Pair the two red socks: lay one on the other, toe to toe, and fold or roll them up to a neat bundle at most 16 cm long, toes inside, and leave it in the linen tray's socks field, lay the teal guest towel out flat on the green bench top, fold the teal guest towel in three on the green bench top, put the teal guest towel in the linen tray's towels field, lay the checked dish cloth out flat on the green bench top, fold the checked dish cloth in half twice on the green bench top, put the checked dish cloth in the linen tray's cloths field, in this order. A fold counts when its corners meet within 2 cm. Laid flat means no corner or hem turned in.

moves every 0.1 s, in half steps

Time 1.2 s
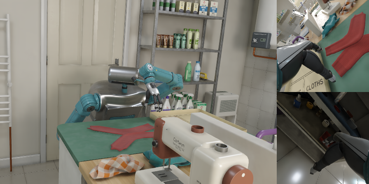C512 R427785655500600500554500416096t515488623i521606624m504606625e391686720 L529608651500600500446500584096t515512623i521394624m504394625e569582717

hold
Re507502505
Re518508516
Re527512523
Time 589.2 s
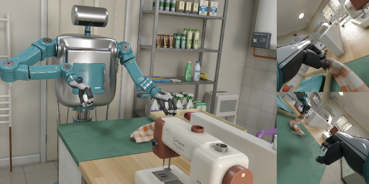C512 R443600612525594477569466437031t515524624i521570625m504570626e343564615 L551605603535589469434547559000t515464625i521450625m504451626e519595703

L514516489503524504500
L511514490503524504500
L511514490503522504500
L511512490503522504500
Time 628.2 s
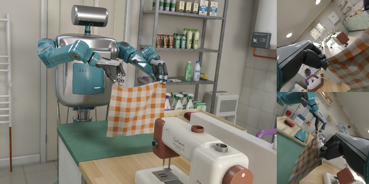C512 R484561570541591508589458516000t514540625i520547624m504551626e396542610 L533560591521587455464550579000t516464625i521451625m504451626e538566692

hold
hold
hold
hold
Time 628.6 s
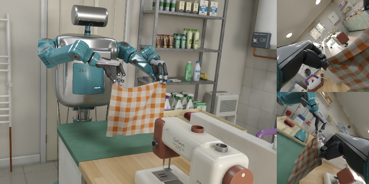C512 R484561570541591508589458516000t514540625i520547624m504551626e396542610 L533560591521587455464550579000t516464625i521451625m504451626e538566692

hold
hold
hold
hold
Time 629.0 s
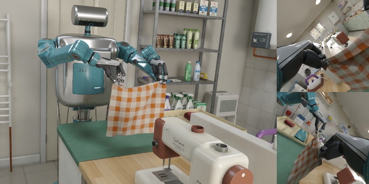C512 R484561570541591508589458516000t514540625i520547624m504551626e396542610 L533560591521587455464550579000t516464625i521451625m504451626e538566692

hold
hold
hold
hold
hold
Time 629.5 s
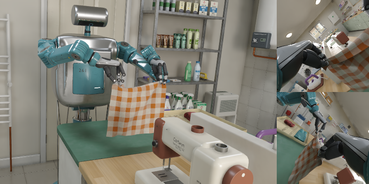C512 R484561570541591508589458516000t514540625i520547624m504551626e396542610 L533560591521587455464550579000t516464625i521451625m504451626e538566692

hold
hold
R504516487 L508516488
R509530477 L515530478498498499500
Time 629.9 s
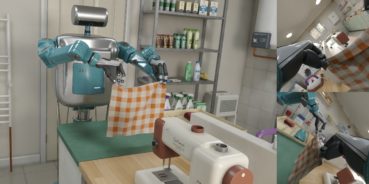C512 R484561570541591508589458516000t514540625i520547624m504551626e398541611 L534560591521587455464550579000t516464625i521451625m504451626e537566692

R510534478498502499500 L518536477
R506530483498504499500 L514534485
R502528487 L509532491500498500500
R499528493500502500500 L504528497
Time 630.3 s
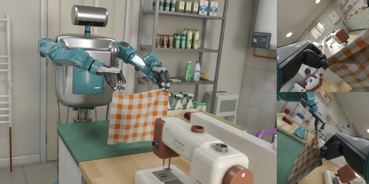C512 R485569565542591507589458514000t514540625i520547624m504551626e406538614 L537569587522587455463550578000t516464625i521451625m504451626e536569692

R499528502499500502500e499514497 L500528504498498499500
R497526507498496504500e478530490 L497528512
R492524516497494505500 L492524521
R489524523499494506500 L489524528
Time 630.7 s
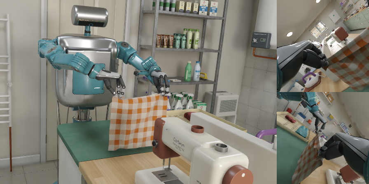C512 R485575567539592507590460517000t514540625i520547624m504551626e402544613 L536575589522586454462551578000t516464625i521451625m504451626e536573695

R485520531500494504500 L484520528
R484522534500494504500 L482522529
R484522534500494504500 L483520532502500501500
R486524533499492506500 L482522533
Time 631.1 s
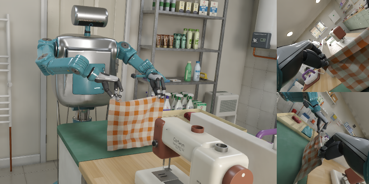C512 R481579574536593508591463521000t514540625i520547624m504551626e392552610 L533579595522586455462551578000t516464625i521451625m504451626e536577701

R485522537499492506500 L481520535502500501500e507508528
R481520540499492506500 L482520538
R478520536499494506500 L482522538502500501500
R481522535499494506500 L482524538
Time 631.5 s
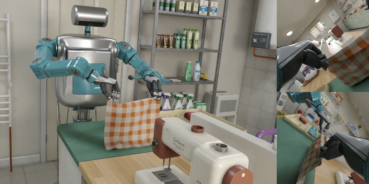C512 R477584582531595509591468526000t514540625i520547624m504551626e385557609 L529584604522587455462550578000t516464625i521451625m504451626e538579707

R482522533497492507500 L483524536
R482522533498492508500 L481524535502500501500
R481522531499492506500 L481526531
R483524532497494505500 L482526529504500502500
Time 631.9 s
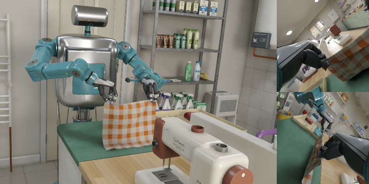C512 R473589589525596509591473531000t514540625i520547624m504551626e380560609 L525589611521587456462549578000t516464625i521451625m504451626e538583714

R484524530497494505500 L486526529
R485522531500494504500 L486526529
R484524528500494504500 L486528529502500501500
R484526528499494506500 L486530529e501504525
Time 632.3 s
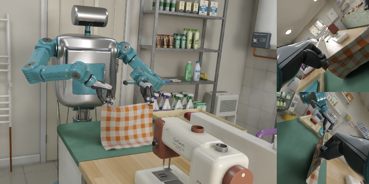C512 R470594596522597508591477535000t514540625i520547624m504551626e375563610 L522595617521588457462548579000t516464625i521451625m504451626e537585719

R485528526497494505500 L486530529504500502500
R487530527497494505500 L484528528
R490528526497494505500 L487528527
R490528526499494506500 L490528526502500501500
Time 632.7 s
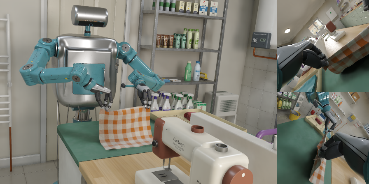C512 R467600601517598507590481540000t514540625i520547624m504551626e373566611 L519601624520589458461546580000t516464625i521451625m504451626e537586725

R489530528500496504500 L487528527
R487530527499498502500 L486530529504500502500
R487528527499498502500 L484532528
R486530529498498504500 L485532526504500502500
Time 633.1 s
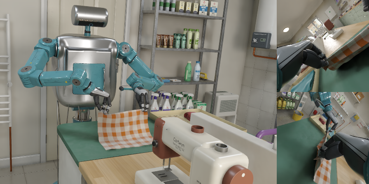C512 R464607607515599507589484542000t514540625i520547624m504551626e370569612 L516607630519589460461545581000t516464625i521451625m504451626e536588731

R488532530498498504500 L486532524
R488532530499498502500 L486528524502500501500
R489528528499498502500 L485528526504500502500
R486528529 L487528527
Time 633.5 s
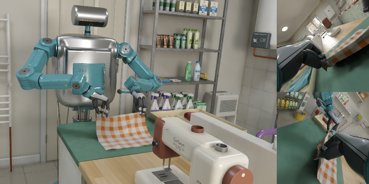C512 R462613614513599506589486543000t514540625i520547624m504551626e366573614 L513614635518591462461542581000t516464625i521451625m504451626e535589736

R486530529499498502500 L490528526e498500519
R487534527498498504500 L488530525504500502500
R488532525 L488532525
R488532525 L486532524504500502500
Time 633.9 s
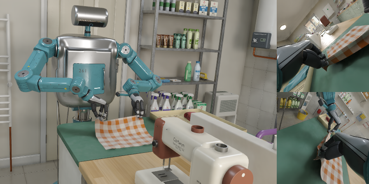C512 R459620619511599505589488544000t514540625i520547624m504551626e364576616 L511620641518591463460541582000t516464625i521451625m504451626e534590740

R486532524499500502500 L487532527505500503500
R486530524 L488530525505500503500
R485530526499500502500 L491528524504500502500
R486530529 L491526524504500502500
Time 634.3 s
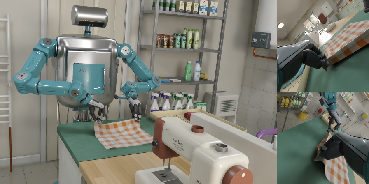C512 R456627625510599505589489544000t514540625i520547624m504551626e361579618 L508627647516593466460537583000t516464625i521451625m504451626e532590744

R487528527498500504500 L488528525505500503500
R489524523 L486528524
R493516514 L490518515
L497506505
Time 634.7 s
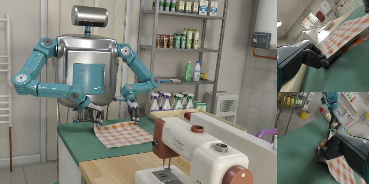C512 R454632630508600504589491544000t514540625i520547624m504551626e359581620 L506632651515594468459535584000t516464625i521451625m504451626e531591748

hold
hold
hold
R501500498499500502500 L499494497511498505500
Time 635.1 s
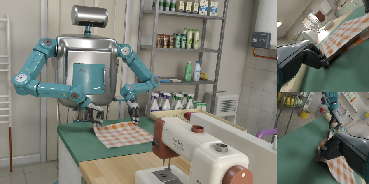C512 R454632630508600504589491544000t514540625i520547624m504551626e359581620 L506632652515594469459534585000t516464625i521451625m504451626e531591748

L501490494520498510500e514494467
R500500496499500502500 L500490491523500511500
R501498494499500502500 L502492492525500512500
R502498496499500502500 L501494494525500512500
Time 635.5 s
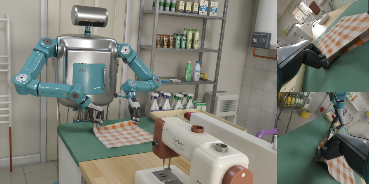C512 R454632629506600503589493544000t514540625i520547624m504551626e359581619 L505630651507599487456515589000t516464625i521451625m504451626e533590740

R502500496499500502500 L501496494523500511500
R503500495498500504500 L502498492523500513500
R503500495 L503500493524500514500
R504502495498498504500 L504502491527500513500
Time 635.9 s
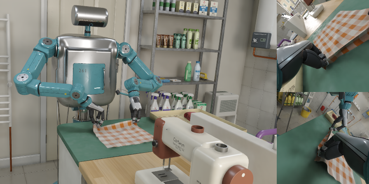C512 R454632628504600502589495545000t514540625i520547624m504551626e361580619 L505630650498600505456495590000t516464625i521451625m504451626e535590733

R504504495497498505500 L508504488529500514500
R503504495497500507500 L509510486529500514500
R503504495 L509512486526500515500
R502504496498500504500 L505508489515498510500
